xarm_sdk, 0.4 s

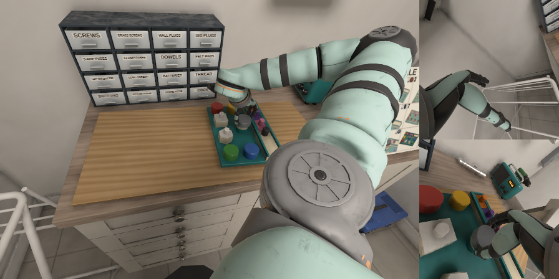R 298 -560 76, -2 -3 -100, -24 -97 3, 46, tips 13 10 105, 21 68 105, 5 70 105. L 480 202 369, 0 0 -100, -100 0 0, 81, tips 13 10 103, 18 -89 104, 3 -90 105. Base. Head -52 42. Camera 94 -66 490, 39 -58 -71, -78 -62 8
right.set_servo_cartesian([298.0, -559.9, 75.8, 178.0, 0.6, -13.7])
right.set_gripper_position(486)
right.move_thumb(12.7, 10.0, 104.6)
right.move_index(20.7, 67.8, 105.2)
right.move_middle(5.0, 69.6, 105.3)
left.set_servo_cartesian([480.2, 202.0, 369.1, 180.0, 0.0, -89.9])
left.set_gripper_position(850)
left.move_thumb(12.7, 10.3, 103.3)
left.move_index(17.8, -89.0, 104.3)
left.move_middle(3.4, -89.5, 105.2)
base.move(0.0, 0.0, 0.0)
head.move(-51.5, 42.3)

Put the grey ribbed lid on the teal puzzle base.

right.set_servo_cartesian([297.3, -560.5, 74.1, 178.1, 0.6, -39.3])
right.set_gripper_position(328)
right.move_thumb(13.8, 25.9, 102.6)
right.move_index(19.8, 59.5, 104.2)
right.move_middle(5.0, 61.1, 103.7)
left.set_servo_cartesian([480.5, 201.9, 369.0, 180.0, -0.1, -89.9])
head.move(-51.4, 42.2)
